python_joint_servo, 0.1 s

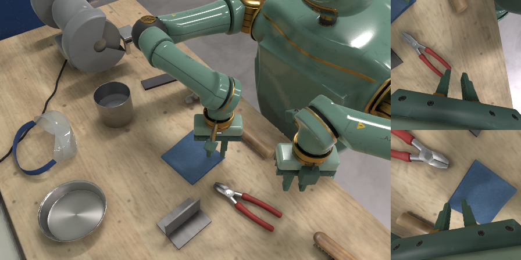R joints 106 17 -86 110 -124 114 5, 422 -16 33, 1 1 -100, 78 -63 0, 24. L joints 151 47 -120 131 146 -92 150, 381 190 102, 0 -1 -100, -77 64 0, 24. Torso joints 224. Camera 779 351 747, -39 -50 -78, -78 62 0
right.servo_j([1.859, 0.299, -1.496, 1.927, -2.160, 1.997, 0.084])
right.gripper.move(0.024)
left.servo_j([2.634, 0.826, -2.088, 2.285, 2.549, -1.599, 2.612])
left.gripper.move(0.024)
torso.move(0.224)

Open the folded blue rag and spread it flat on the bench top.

right.servo_j([1.842, 0.306, -1.507, 1.939, -2.173, 1.983, 0.094])
left.servo_j([2.635, 0.827, -2.088, 2.285, 2.550, -1.600, 2.611])
